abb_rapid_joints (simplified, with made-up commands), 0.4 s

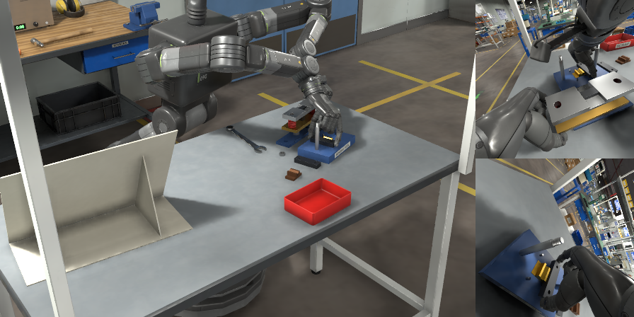R joints 119 6 -116 90 69 -79 81, 565 -22 45, 0 -35 -94, 100 1 0, 50, tips 15 3 125, 15 91 125, 6 45 62, -10 43 56, -22 42 51. L joints 115 60 -116 135 47 -50 101, 439 130 39, 0 -42 -91, -100 0 0, 32, tips 16 -14 124, 14 -76 125, 6 -45 63, -10 -44 56, -22 -42 51. Torso joints 178. Base. Camera 1408 -1533 909, -54 69 -47, 80 60 -4
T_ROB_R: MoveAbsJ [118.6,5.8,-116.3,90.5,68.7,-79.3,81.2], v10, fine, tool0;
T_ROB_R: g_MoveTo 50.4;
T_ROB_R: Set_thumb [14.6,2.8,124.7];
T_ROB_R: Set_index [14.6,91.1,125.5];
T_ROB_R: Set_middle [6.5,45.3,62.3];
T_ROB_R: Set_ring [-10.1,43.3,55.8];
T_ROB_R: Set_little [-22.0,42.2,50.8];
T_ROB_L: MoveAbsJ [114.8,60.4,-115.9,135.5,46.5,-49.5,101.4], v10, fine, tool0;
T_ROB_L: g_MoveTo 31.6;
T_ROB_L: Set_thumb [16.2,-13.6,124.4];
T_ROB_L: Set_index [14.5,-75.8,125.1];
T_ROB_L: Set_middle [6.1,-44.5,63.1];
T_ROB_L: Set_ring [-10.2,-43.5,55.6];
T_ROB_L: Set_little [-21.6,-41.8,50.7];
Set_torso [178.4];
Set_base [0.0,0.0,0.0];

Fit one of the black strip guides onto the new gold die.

T_ROB_R: MoveAbsJ [118.3,5.8,-116.5,90.5,68.4,-79.2,81.4], v10, fine, tool0;
T_ROB_R: g_MoveTo 35.1;
T_ROB_R: Set_thumb [16.3,34.5,121.5];
T_ROB_R: Set_index [16.9,59.7,122.6];
T_ROB_R: Set_middle [6.5,44.4,62.9];
T_ROB_R: Set_ring [-10.2,43.6,55.6];
T_ROB_R: Set_little [-21.6,42.2,50.7];
T_ROB_L: MoveAbsJ [115.0,60.5,-115.8,135.6,46.8,-49.6,101.3], v10, fine, tool0;
T_ROB_L: g_MoveTo 16.6;
T_ROB_L: Set_thumb [17.8,-27.4,122.5];
T_ROB_L: Set_index [15.5,-62.9,123.3];
T_ROB_L: Set_middle [6.1,-44.6,63.1];
T_ROB_L: Set_ring [-10.2,-43.7,55.5];
T_ROB_L: Set_little [-21.2,-41.0,51.5];
